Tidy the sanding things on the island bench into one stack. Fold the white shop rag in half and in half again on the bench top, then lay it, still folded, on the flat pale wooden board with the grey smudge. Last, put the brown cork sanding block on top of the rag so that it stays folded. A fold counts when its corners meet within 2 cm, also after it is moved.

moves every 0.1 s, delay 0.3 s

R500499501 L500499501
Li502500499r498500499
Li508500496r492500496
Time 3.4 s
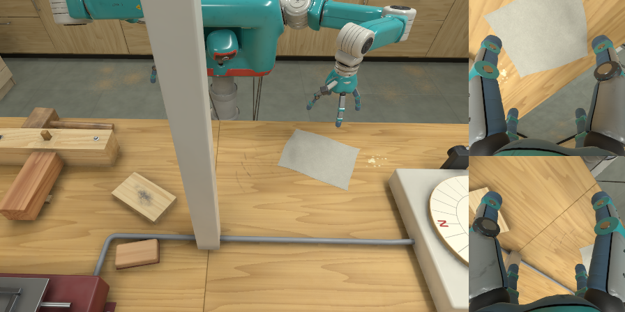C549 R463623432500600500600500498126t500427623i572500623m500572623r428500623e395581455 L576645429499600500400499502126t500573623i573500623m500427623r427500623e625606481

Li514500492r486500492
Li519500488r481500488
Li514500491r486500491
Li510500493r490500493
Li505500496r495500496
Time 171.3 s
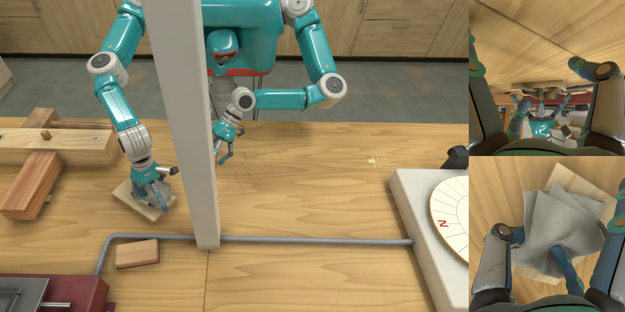C549 R438687382497600498422497438027t500477622i594500611m500518622r406500610e407627448 L480683414448573455585548479071t500543623i596500608m500458623r408500612e579650455

R490500495m500506501r499500499
R491500495
R492499496m500504500
R493499497
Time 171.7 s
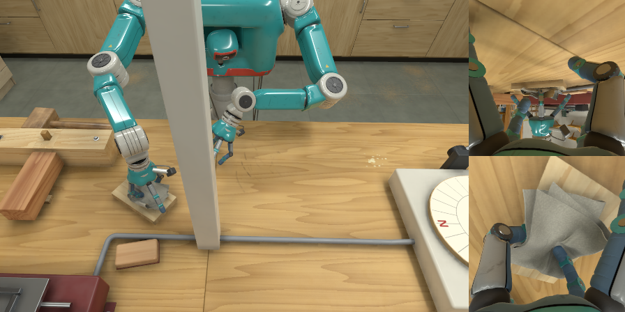C549 R436687381497600498422497438033t500476623i595500609m500522623r404500609e407626448 L480683414448573455585548479071t500543623i596500608m500458623r408500612e579650455

R496500499
hold
Rt500503499m500496499r501500501
Rt500506498i499500502m500490497r502500502
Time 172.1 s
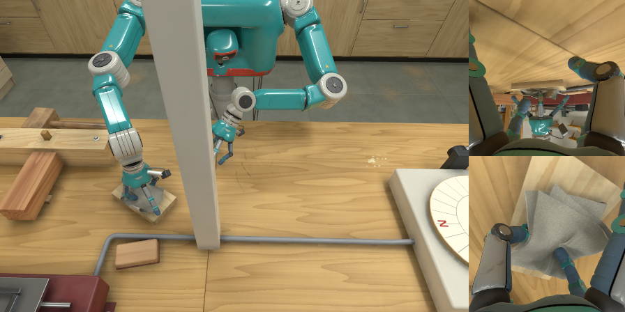C549 R433687379497600498422497438037t500476623i596500608m500525623r404500608e408626447 L480683414448573455585548480071t500543623i596500608m500458623r408500612e579650455

Rt500508497i496500503m500487495r505500504
Ri495500504r505500504
Rt500502500i495500504m500497500r505500504
Rt500499501i495500504m500502502r505500504
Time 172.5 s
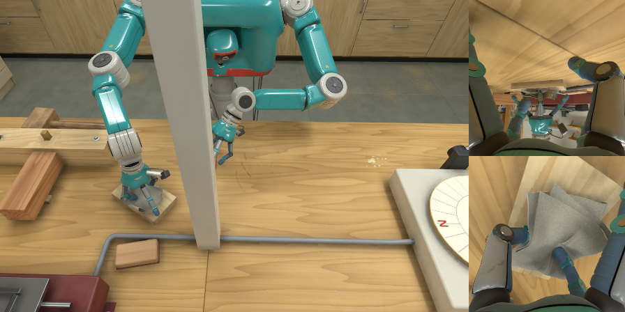C549 R433687379497600498422497438031t500479622i596500609m500523622r405500609e408626447 L480683414448573455585548479071t500543623i596500608m500458623r408500612e579650455

Ri495500504m500504503r506500504
R500498501499500501500t500498501r504500503
R499495500498499502500t500496501i501500499m500504501r499500499
R498492499496497504500t500492502i507500495m500508502r493500495
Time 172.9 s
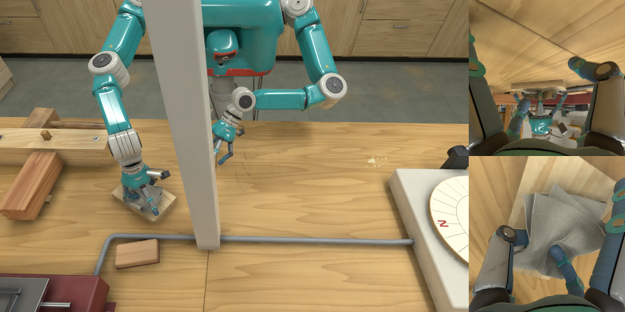C549 R433688379497600498422497438020t500483621i589500614m500516620r411500614e408626447 L480683414448573455585548480071t500543623i596500608m500458623r408500612e579650455

R499489499493496507500t500491502i509500493m500509502r491500493
R501488501491495509500
R503488503489492512500m500504500r496500496
R505490504487491513500i502500498
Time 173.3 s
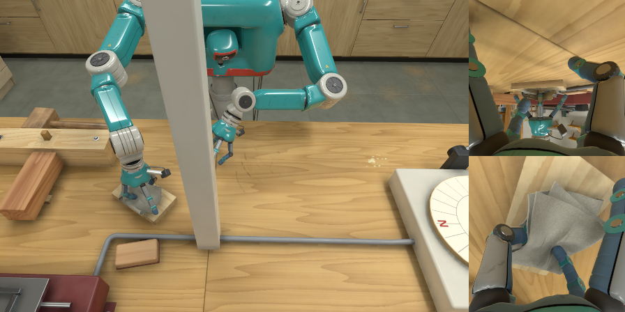C549 R432686378493600494424490436031t500477623i592500612m500522623r410500613e406626448 L480683414448573455585548480071t500543623i596500608m500458623r408500612e579650455

R504492504488492512500
R503493503491494509500m500501500r499500500
Rr500500501
R501498501499499501500r500500501
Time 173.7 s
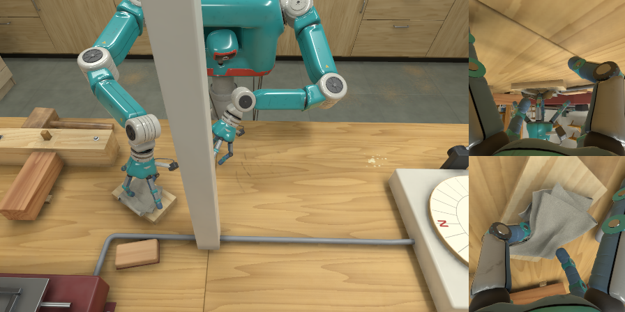C549 R433682379477594476435467432041t500472623i595500610m500527623r405500609e401623448 L480683414448573455585548479071t500543623i596500608m500458623r408500612e579650455

hold
hold
R500502502500506500500r499500499
R501505504501513499500
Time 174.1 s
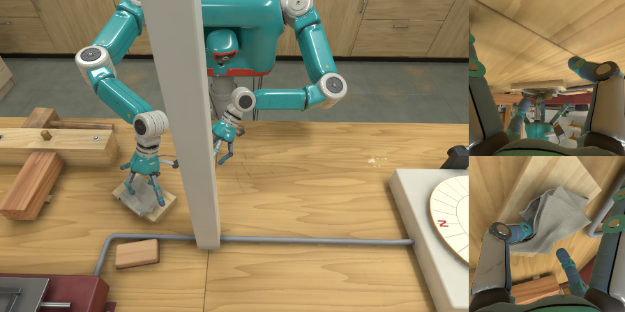C549 R434680379473591469440459432042t500472624i595500610m500527623r403500608e399623449 L480683414448573455585548480071t500543623i596500608m500458623r408500612e579650455

R501507505501518498500
R500507505501520498500
R500506504501517499500
R500503503501512499500
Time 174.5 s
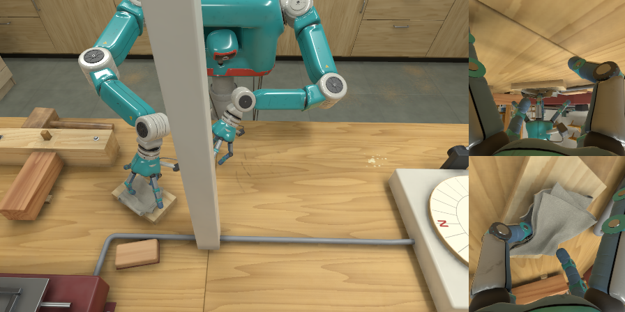C549 R434682380470592474431460439042t500472624i595500610m500527623r405500610e401624448 L480683414448573455585548480071t500543623i596500608m500458623r408500612e579650455

R501500501500506499500
R500499501500502500500
hold
Rt500499500
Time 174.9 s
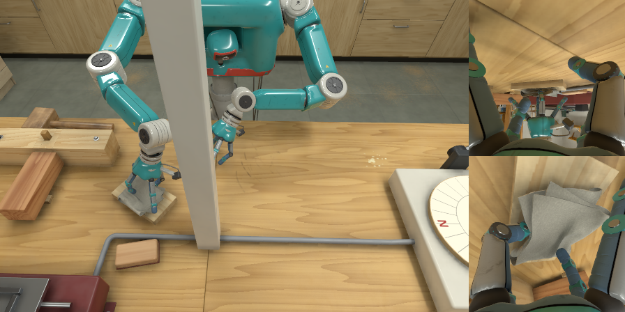C549 R434685381467593482419463455042t500473623i595500610m500527623r405500610e406626448 L480683414448573455585548480071t500543623i596500608m500458623r408500612e579650455

hold
R500499501
Rt500499500
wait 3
R502499501
R504499501
R507499502t500498500
R510499502
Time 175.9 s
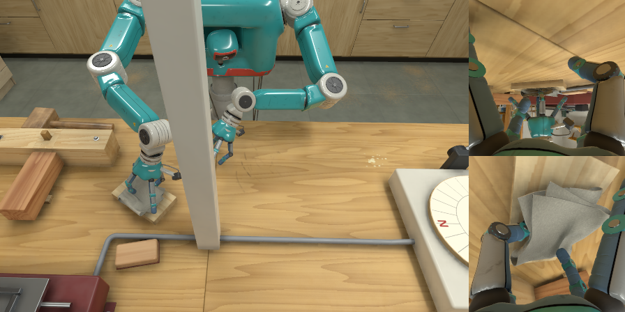C549 R434685381467593482419462456041t500473623i595500610m500527623r405500610e407626448 L480683414448573455585548480071t500543623i596500608m500458623r408500612e579650455

R510499502
R508499502t500498501
R505499502
hold
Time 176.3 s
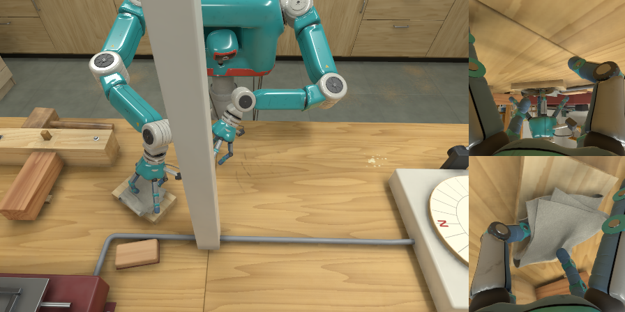C549 R437685382467593482419463455041t500473622i595500610m500527623r405500610e409626447 L480683414448573455585548480071t500543623i596500608m500458623r408500612e579650455

Rt500497501
hold
hold
R501499500
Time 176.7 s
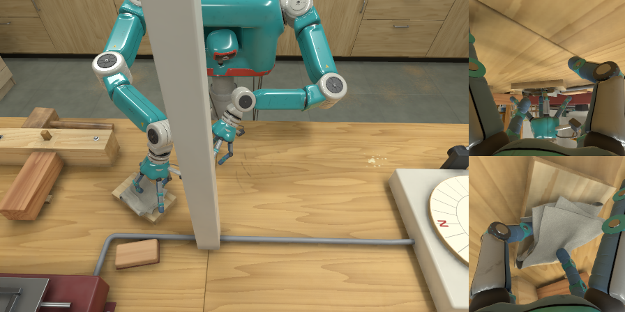C549 R439685382467593482419463456041t500473623i595500610m500527623r405500610e411626447 L480683414448573455585548480071t500543623i596500608m500458623r408500612e579650455

R502499499
R505499498
R506499498t500497502
R507499498
R507499497t500496502
R507499497t500496501
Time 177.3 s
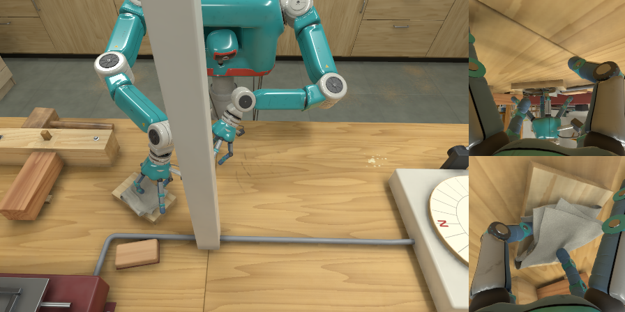C549 R440685381467593482419463455041t500473623i595500610m500527623r405500610e412626447 L480683414448573455585548479071t500543623i596500608m500458623r408500612e579650455

R506499498
Rt500496501
R501499500
hold
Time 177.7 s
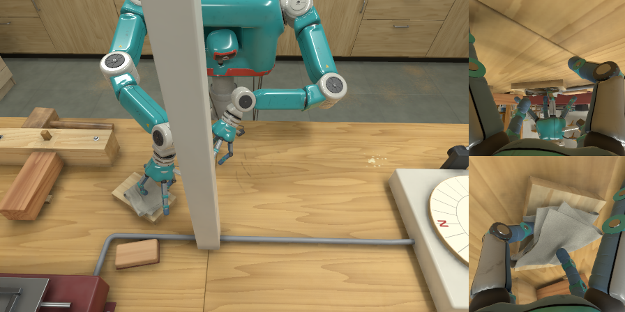C549 R443685380467593482419463455041t500473624i595500610m500527623r405500610e416626447 L480683414448573455585548479071t500543623i596500608m500458623r408500612e579650455

hold
R500500501t500497500
R499500501500504499500t500493500m500503500
R498500502500511497500
R497500503501518496500t500493500
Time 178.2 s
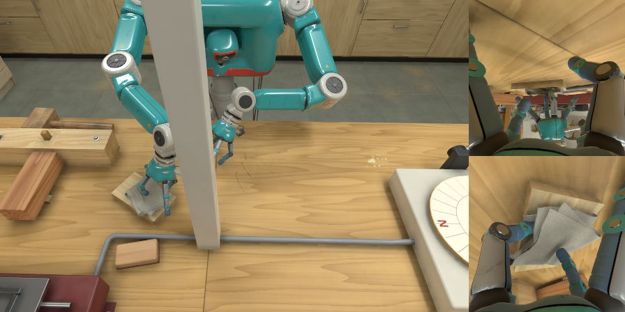C549 R444685380467593482419463455042t500472624i595500610m500527623r405500610e418626447 L480683414448573455585548479071t500543623i596500608m500458623r408500612e579650455

R497501504502522495500
R497501505502524493500t500495501
R497501506501524492500t500496501
R496502506500523490500
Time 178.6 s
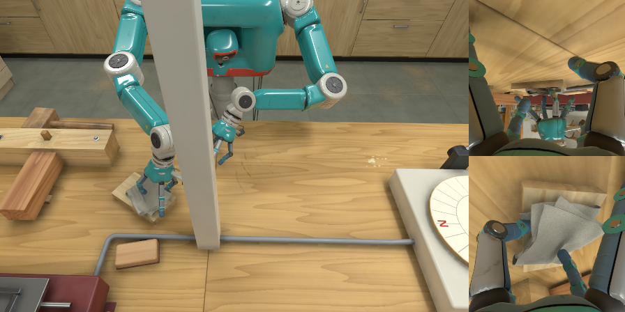C549 R443685380468594487412466467048t500469623i595500609m500530623r405500610e419626447 L480683414448573455585548479071t500543623i596500608m500458623r408500612e579650455

R496503506500522488500t500498501
R497503505500517487500
R498503503499509488500t500499501
R498502502499504491500t500499501
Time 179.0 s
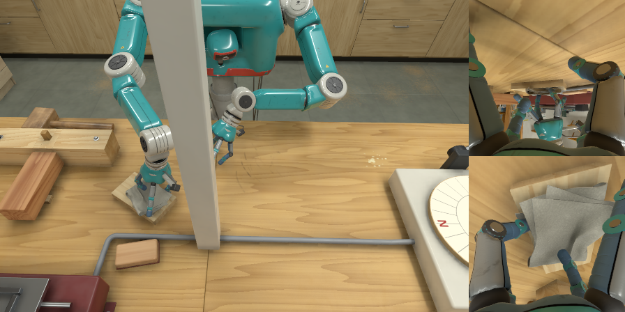C549 R442686382480598499402480503050t500467623i595500609m500530623r405500610e420627447 L480683414448573455585548479071t500543623i596500608m500458623r408500612e579650455

Ri501500499m500498500
R499500501500500499500t500505499i499500500m500493498r500500499
Rt500507498i497500503m500490497r503500502
Ri496500503m500494498r504500503
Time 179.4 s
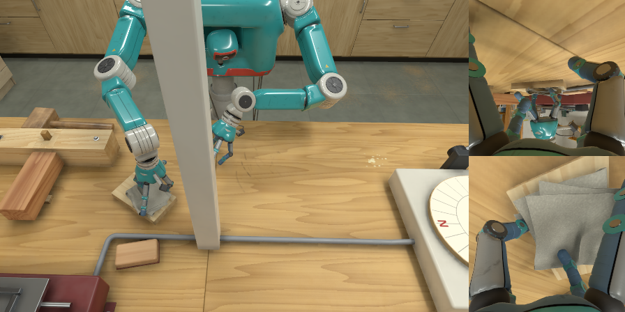C549 R442687383496600500401496515050t500467623i595500609m500530623r405500610e411630448 L480683414448573455585548479071t500543623i596500608m500458623r408500612e579650455

Rt500502500m500498500r502500502
Rm500501501r499500499
Ri498500501r497500497
R500499501500500499500i499500501m500501501
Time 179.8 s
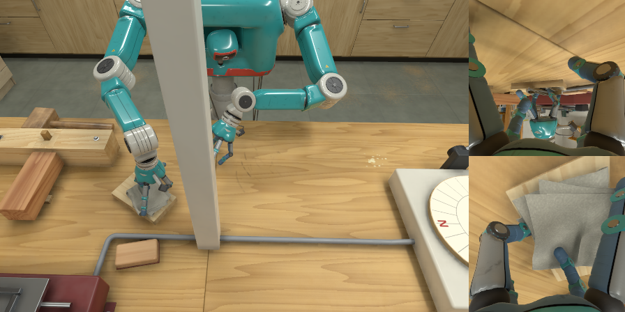C549 R442687383496600500401496515036t500473622i591500613m500522621r411500615e411630448 L480683414448573455585548480071t500543623i596500608m500458623r408500612e579650455

R500500501500500496500t500498500i502500499m500503501r494500495
R499500501499499494500t500497501i506500496m500506501r494500495
R499500501t500497501i506500495m500506501r495500496
R500500501500500499500m500507502r496500497
Rt500499500m500508502
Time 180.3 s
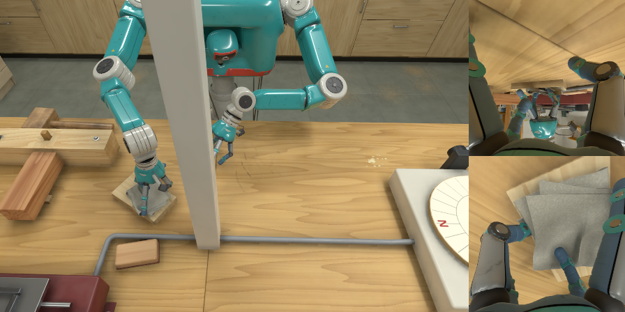C549 R442687383498600500401498515038t500473622i590500613m500524622r411500615e410631448 L480683414448573455585548479071t500543623i596500608m500458623r408500612e579650455

Rm500508502r497500497
R499501501m500508502r497500497
Rm500508502r497500497
Rm500508502r498500498
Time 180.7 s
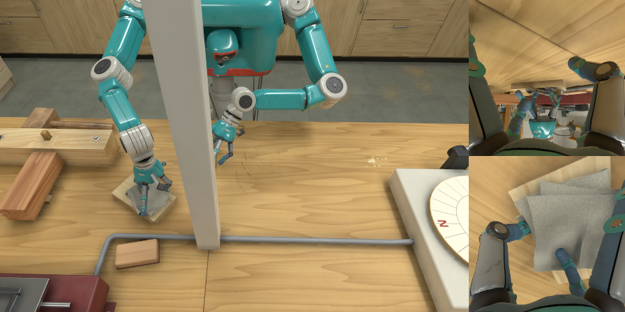C549 R442687383501600500401501514043t500470623i596500609m500526622r407500612e408631449 L480683414448573455585548479071t500543623i596500608m500458623r408500612e579650455

Rm500508502
R498501501m500508503
R496501501m500508503r495500496
R494501501m500508503
R492501501
R491501501
R491501501
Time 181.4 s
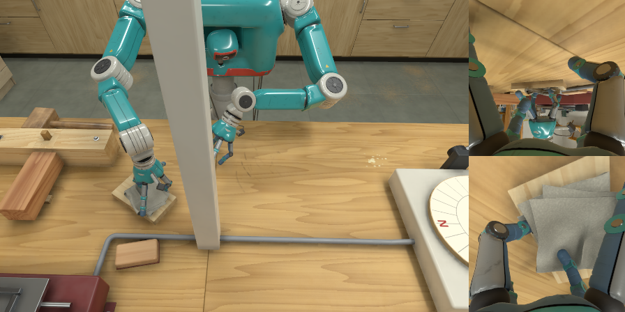C549 R441687383501600500401501514047t500470623i596500609m500530623r408500612e408631449 L480683414448573455585548479071t500543623i596500608m500458623r408500612e579650455

R493501501500500499500
hold
Rm500505501
hold
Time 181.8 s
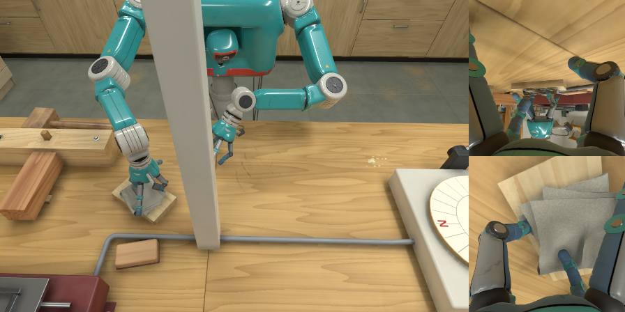C549 R438687383501600500401501514048t500470623i596500609m500531624r404500609e406631449 L480683414448573455585548479071t500543623i596500608m500458623r408500612e579650455

hold
R499502501501500501500m500504501
R499502501501500503500
R500501501501500504500m500504501
hold
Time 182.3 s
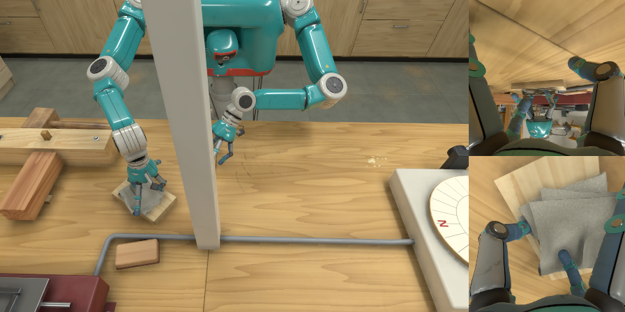C549 R438687383502600500401502514048t500470623i596500609m500532624r404500609e405631449 L480683414448573455585548479071t500543623i596500608m500458623r408500612e579650455

Rm500503501
R499500501
hold
Rm500502500
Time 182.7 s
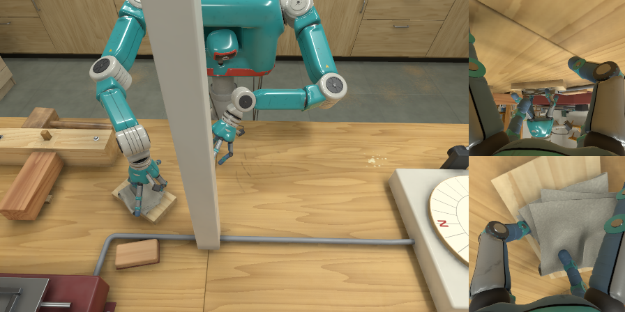C549 R438687383498600501401498514049t500470623i596500609m500532624r404500609e407631449 L480683414448573455585548479071t500543623i596500608m500458623r408500612e579650455

hold
Rt500492500m500510500
Rt500487500m500515500
Rt500487500m500515500
Rt500490500m500512500
Rt500493500
Rt500501500m500497500
